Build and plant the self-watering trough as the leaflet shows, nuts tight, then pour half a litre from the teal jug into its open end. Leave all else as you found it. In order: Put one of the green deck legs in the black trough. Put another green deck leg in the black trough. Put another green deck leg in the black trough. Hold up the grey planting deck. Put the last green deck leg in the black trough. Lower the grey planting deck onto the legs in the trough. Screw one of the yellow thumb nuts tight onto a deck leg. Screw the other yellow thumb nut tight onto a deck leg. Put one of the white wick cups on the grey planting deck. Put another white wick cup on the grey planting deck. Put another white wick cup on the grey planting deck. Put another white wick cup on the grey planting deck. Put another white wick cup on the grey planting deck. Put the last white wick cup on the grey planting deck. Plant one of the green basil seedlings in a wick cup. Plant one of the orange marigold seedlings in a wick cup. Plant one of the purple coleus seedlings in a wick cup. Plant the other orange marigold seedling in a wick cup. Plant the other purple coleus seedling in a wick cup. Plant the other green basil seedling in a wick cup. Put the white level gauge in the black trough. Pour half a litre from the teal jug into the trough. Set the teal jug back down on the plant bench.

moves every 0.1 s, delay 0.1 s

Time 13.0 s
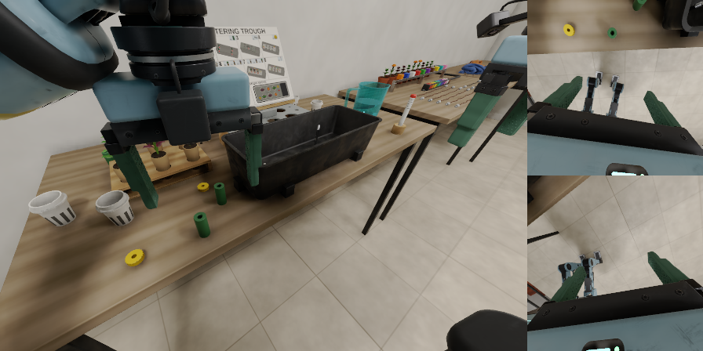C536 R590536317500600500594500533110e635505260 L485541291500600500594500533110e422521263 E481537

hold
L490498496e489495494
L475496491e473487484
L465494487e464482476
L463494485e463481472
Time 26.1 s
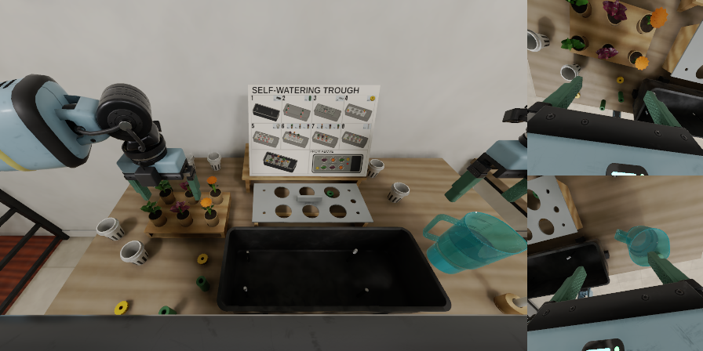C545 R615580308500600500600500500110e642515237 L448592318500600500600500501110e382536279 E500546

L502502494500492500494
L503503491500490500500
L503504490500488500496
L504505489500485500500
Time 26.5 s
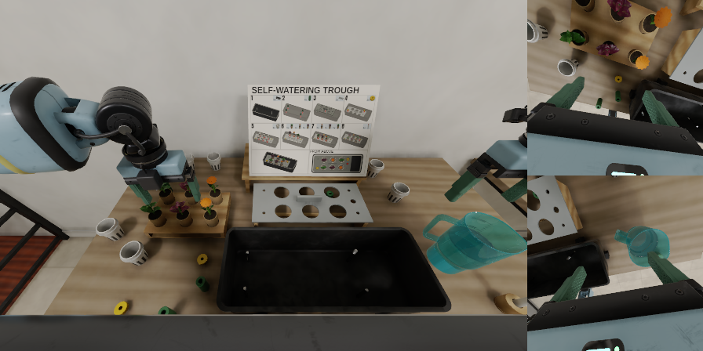C545 R615580308500600500600500500110e642515237 L449593316500600500600500508104e382536279 E500546

L505505487500484500496
L505506486500484500500
L505506487500484500495
L505506487500484500500
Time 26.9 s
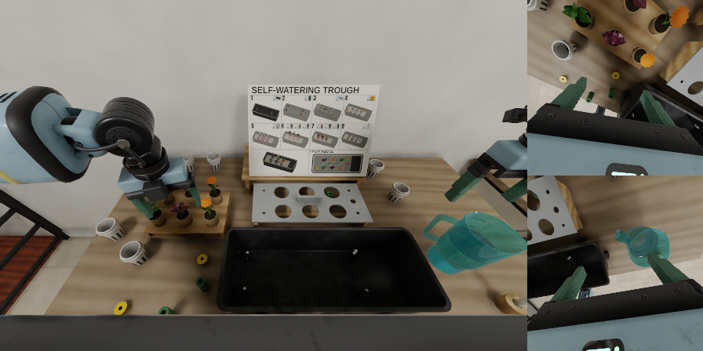C545 R615580308500600500600500500110e642515237 L451595311500600500596500530096e381537278 E500546

L506506487500484500496
L505506487500483500500e500498500
L505505487500483500496
L505505487500484499500
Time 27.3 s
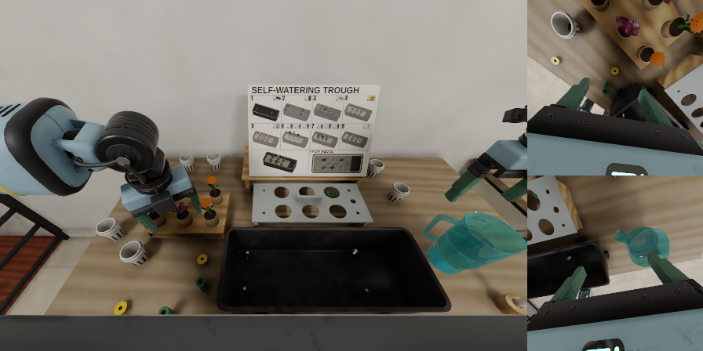C545 R615580308500600500600500500110e642515237 L453598305500600500584500555087e381537278 E500546

L505506487499484499496
L505506488499484500500
L505505488500484500495
L505505488500484500500
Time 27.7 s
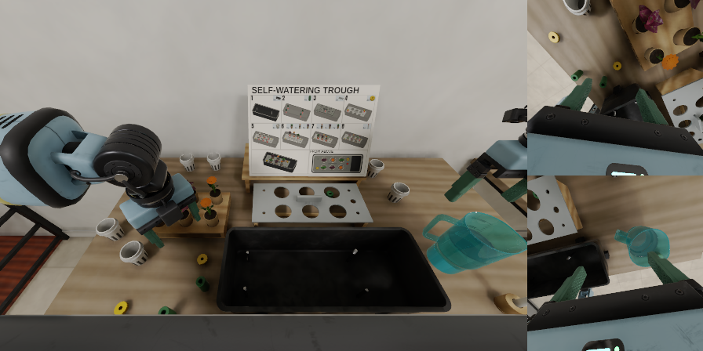C545 R615580308500600500600500500110e642515237 L456600299500600500568500573079e382538279 E500546

L505505488500483500496
L506506487500483500500
L506505487500484500496
L506505487500484500500e504499504
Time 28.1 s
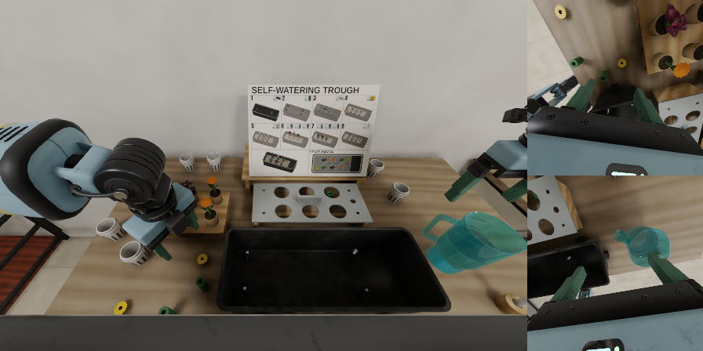C545 R615580308500600500600500500110e642515237 L458603294500600500547500588070e383539280 E500546

L506505487500484500496
L506506487500484500500
L506506487500484500495
L506507487500484500500
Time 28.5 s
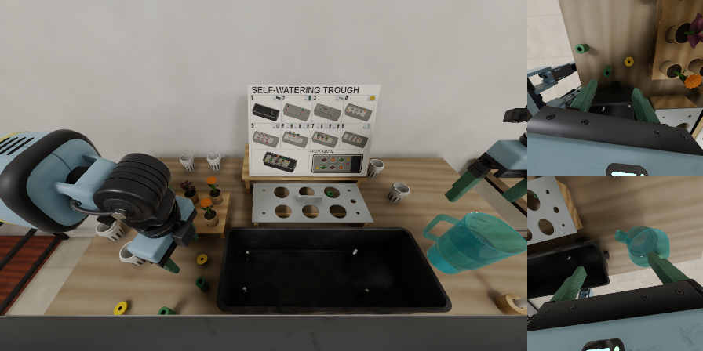C545 R615580308500600500600500500110e642515237 L461605288500600500525500597062e384540282 E500546

L505510488500484500496
L503518491500488500500
L502525493500492500500e504513503
L501527496
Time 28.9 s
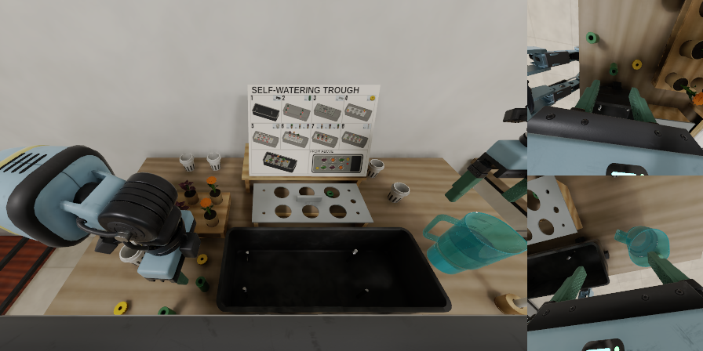C545 R615580308500600500600500500110e642515237 L463610283500600500503500600053e386543284 E500546

L499525500500499500497
L499521500
L500515501
L500507501
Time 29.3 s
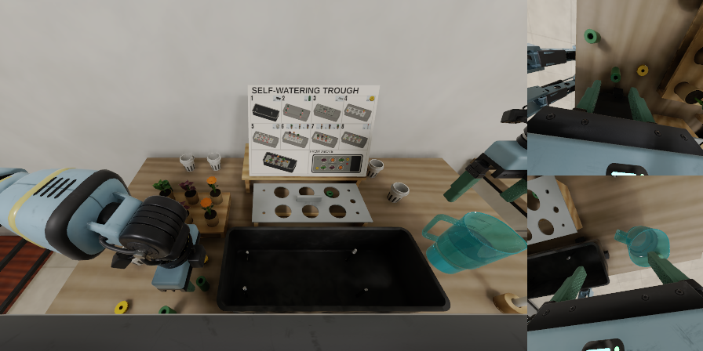C545 R615581309500600500600500500110e642515237 L463621283500600500500500600050e388550285 E500546

L500502500
hold
hold
L500508500500500500497
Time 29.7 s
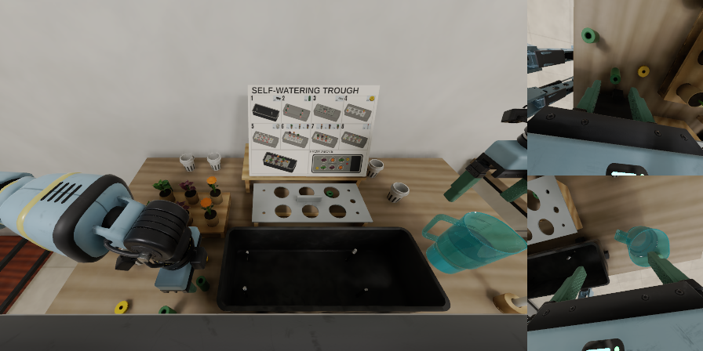C545 R615581309500600500600500500110e642515237 L463623283500600500500500600050e388551285 E500546

L501517500500500500504
L501523501
L501524501500500499497e503512502
L500522501
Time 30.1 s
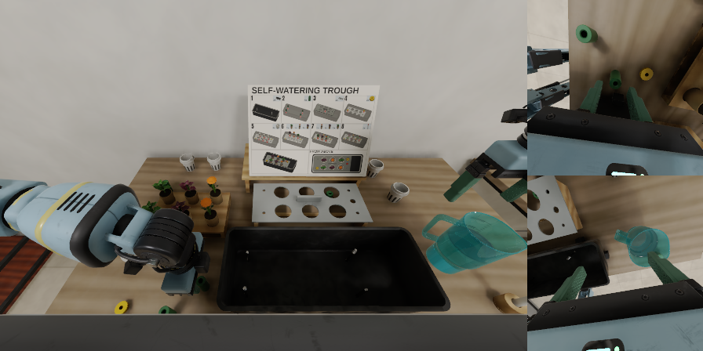C545 R615581309500600500600500500110e642515237 L463630283500600500500500600041e389555285 E500546

L500519501
L500515501
L500512500
L500507500
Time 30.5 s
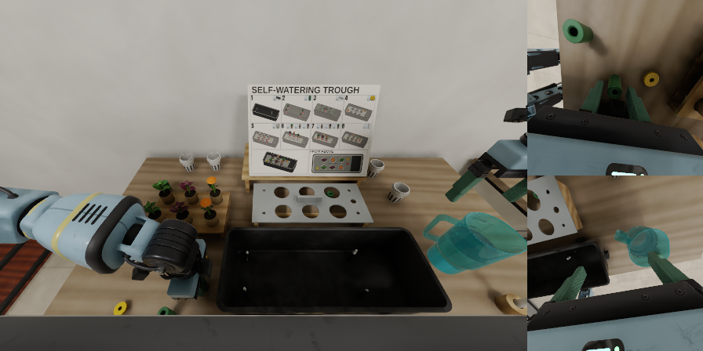C545 R615580308500600500600500500110e642515237 L463638283500600500500500600041e389559285 E500546

L500502500500500500503
hold
L500500500500500500460
L500500500500500500460
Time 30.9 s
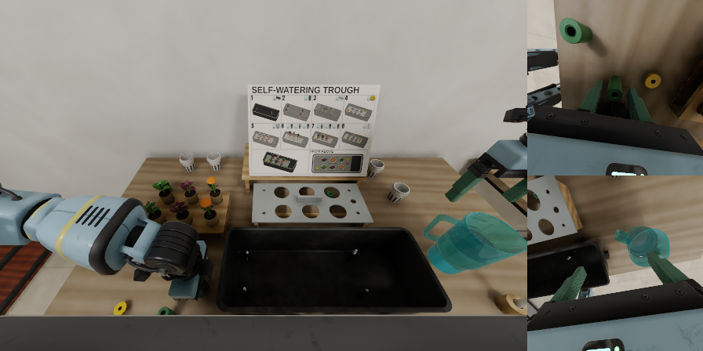C545 R615580308500600500600500500110e642515237 L463639283500600500500500600044e390560285 E500546

L500500500500500500460
L500500500500500500473
hold
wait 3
L500491499
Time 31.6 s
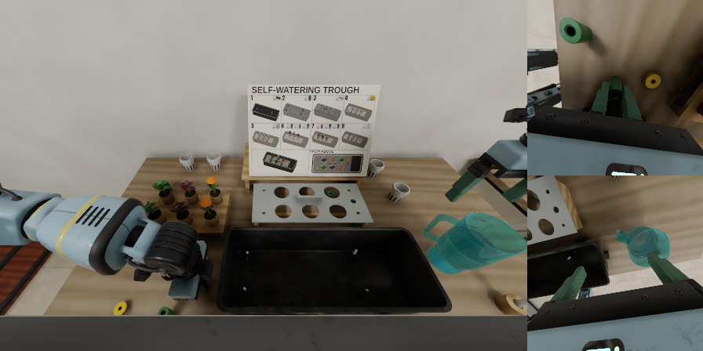C545 R615580308500600500600500500110e642515237 L463639283500600500500500600022e390560285 E500546

L500481499
L501473500
L500468500
L499463501e497475499
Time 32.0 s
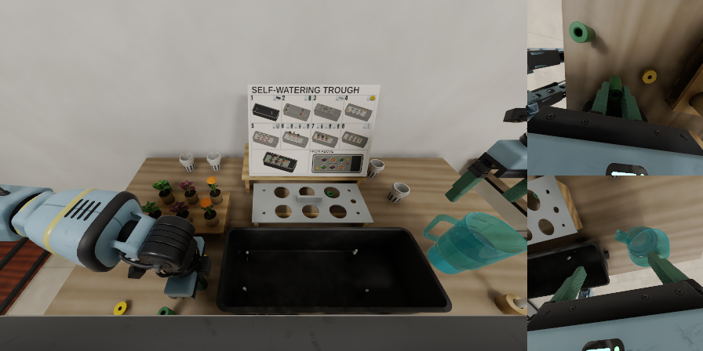C545 R615580308500600500600500500110e642515237 L463632283500600500500500600022e389556285 E500546

L499459501
L501456501
L505458500
L518468497
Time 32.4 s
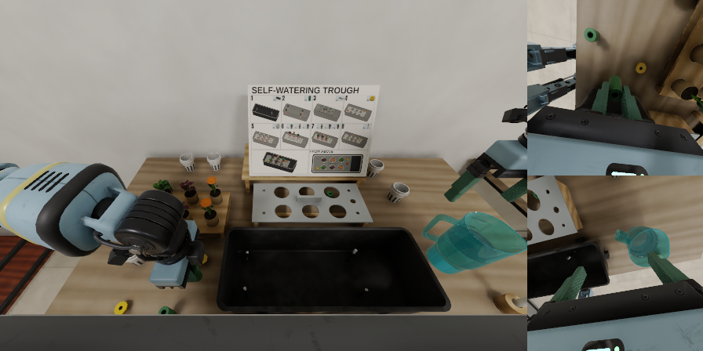C545 R615581308500600500600500500110e642515237 L463615283500600500500500600022e387546284 E500546

L531481494e533486523
L539492492
L540498492
L536500492
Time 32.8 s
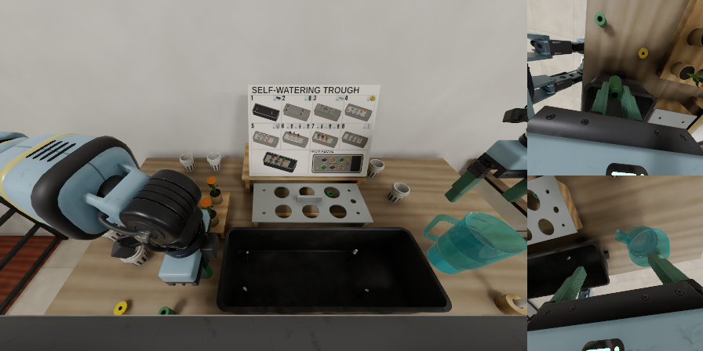C545 R615580308500600500600500500110e642515237 L474605281500600500500500600022e399539292 E500546

L531500494
L526501495
L522504495
L514507496e518502505
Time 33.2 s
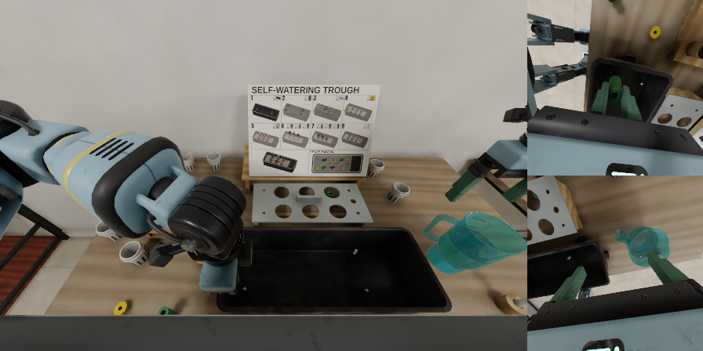C545 R615580308500600500600500500110e642515237 L488605278500600500500500600022e415540299 E500546

L507509498
L503506500
hold
hold
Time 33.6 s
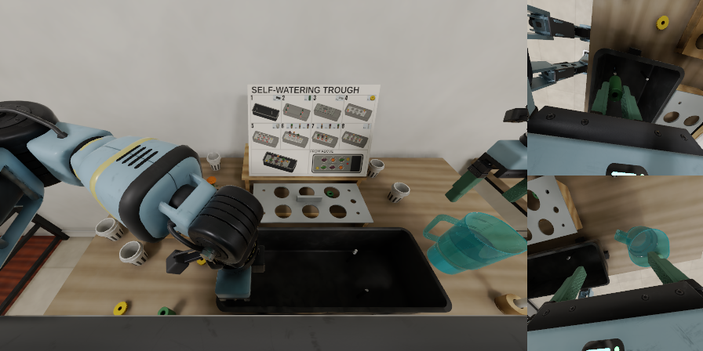C545 R615580308500600500600500500110e642515237 L492608277500600500500500600022e420541301 E500546

hold
L499507500
L499514500
L499516500
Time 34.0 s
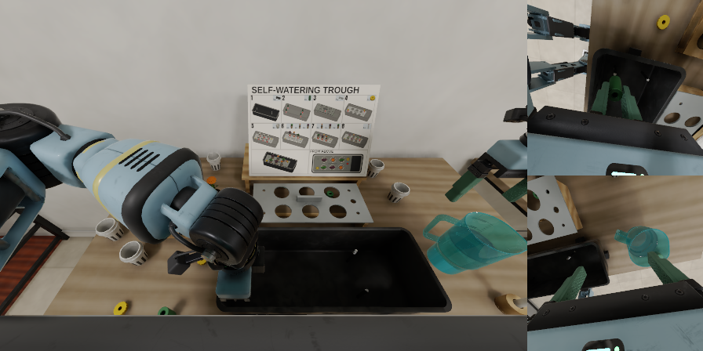C545 R615580308500600500600500500110e642515237 L492610277500600500500500600022e420542301 E500546

L499514500
L500513499
L500512499
L500511499
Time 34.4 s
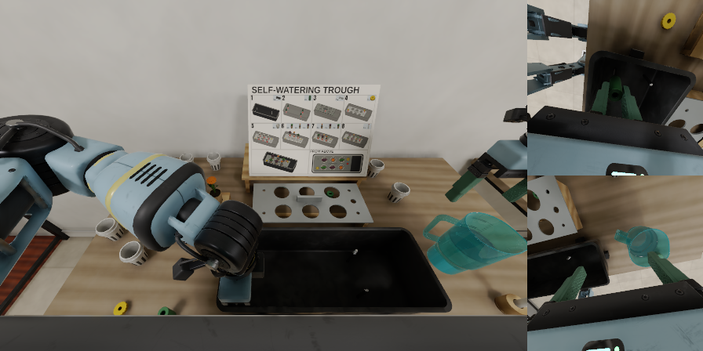C545 R615580308500600500600500500110e642515237 L492616277500600500500500600022e420546301 E500546

L500510500
L500508500
L499507500
hold
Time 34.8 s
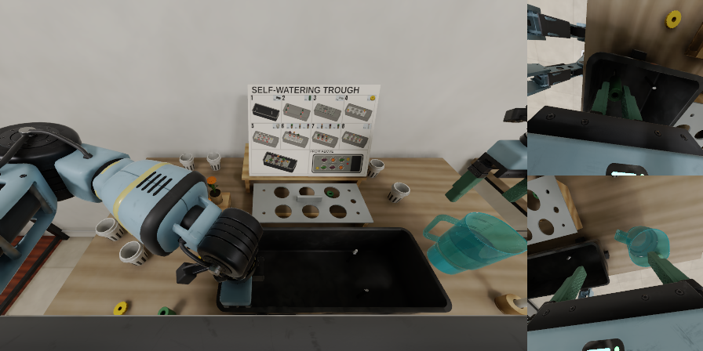C545 R615580308500600500600500500110e642515236 L492620277500600500500500600022e420549301 E500546

L500501500
hold
hold
L500507500
L500514500
